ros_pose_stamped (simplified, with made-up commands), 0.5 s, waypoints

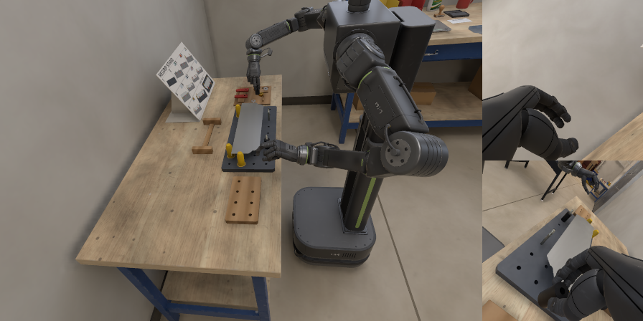R 412 -240 972, 1 -1 -100, -1 100 -1, 16, tips 13 24 104, 21 51 106, 5 53 105, -8 34 49, -18 33 44. L 349 305 1004, 86 1 -50, -50 0 -86, 22, tips 13 -22 104, 20 -57 105, 5 -57 105, -8 -34 55, -18 -33 50. Base. Camera 273 950 1593, 17 -72 -68, -99 -13 -11
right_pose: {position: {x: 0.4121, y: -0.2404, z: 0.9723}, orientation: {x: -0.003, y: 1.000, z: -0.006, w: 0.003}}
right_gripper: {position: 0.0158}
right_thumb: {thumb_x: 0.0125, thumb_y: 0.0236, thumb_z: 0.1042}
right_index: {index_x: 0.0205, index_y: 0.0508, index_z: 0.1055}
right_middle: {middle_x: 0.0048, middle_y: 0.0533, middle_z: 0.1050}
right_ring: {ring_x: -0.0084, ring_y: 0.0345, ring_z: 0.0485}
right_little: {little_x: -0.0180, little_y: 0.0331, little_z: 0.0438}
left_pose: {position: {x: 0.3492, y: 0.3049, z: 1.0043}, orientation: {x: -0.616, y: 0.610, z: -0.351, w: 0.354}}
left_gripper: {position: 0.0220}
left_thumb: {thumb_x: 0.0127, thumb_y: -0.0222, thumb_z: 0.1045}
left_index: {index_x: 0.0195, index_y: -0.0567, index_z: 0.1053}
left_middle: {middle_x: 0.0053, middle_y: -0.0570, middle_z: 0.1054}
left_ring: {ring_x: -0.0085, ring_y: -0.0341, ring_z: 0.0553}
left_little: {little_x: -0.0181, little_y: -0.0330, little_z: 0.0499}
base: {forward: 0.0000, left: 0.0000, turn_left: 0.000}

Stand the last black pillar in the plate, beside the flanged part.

right_pose: {position: {x: 0.3602, y: -0.1148, z: 1.0020}, orientation: {x: -0.003, y: 1.000, z: -0.001, w: 0.003}}
right_gripper: {position: 0.0016}
right_thumb: {thumb_x: 0.0136, thumb_y: 0.0342, thumb_z: 0.1011}
right_index: {index_x: 0.0192, index_y: 0.0453, index_z: 0.1039}
right_middle: {middle_x: 0.0047, middle_y: 0.0483, middle_z: 0.1030}
right_ring: {ring_x: -0.0083, ring_y: 0.0353, ring_z: 0.0477}
right_little: {little_x: -0.0183, little_y: 0.0351, little_z: 0.0422}
left_pose: {position: {x: 0.3491, y: 0.3053, z: 1.0042}, orientation: {x: -0.616, y: 0.610, z: -0.351, w: 0.354}}
left_gripper: {position: 0.0217}
left_thumb: {thumb_x: 0.0130, thumb_y: -0.0225, thumb_z: 0.1046}
left_index: {index_x: 0.0195, index_y: -0.0560, index_z: 0.1051}
left_middle: {middle_x: 0.0053, middle_y: -0.0571, middle_z: 0.1057}
left_ring: {ring_x: -0.0085, ring_y: -0.0341, ring_z: 0.0555}
left_little: {little_x: -0.0176, little_y: -0.0330, little_z: 0.0493}
base: {forward: 0.0002, left: -0.0005, turn_left: 0.001}
